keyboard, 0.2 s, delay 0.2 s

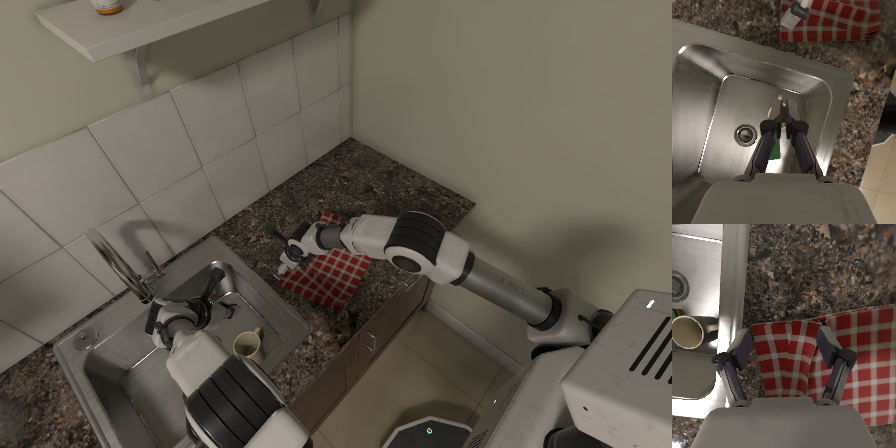R -176 871 578, -35 90 26, 55 -2 84, 82. L -286 794 395, 27 83 49, 87 0 -49, 4. Camera 1835, -3 76 64, 100 3 0

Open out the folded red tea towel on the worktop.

R> d17 r5 w16 k2 e6 l1 x20 L> z3
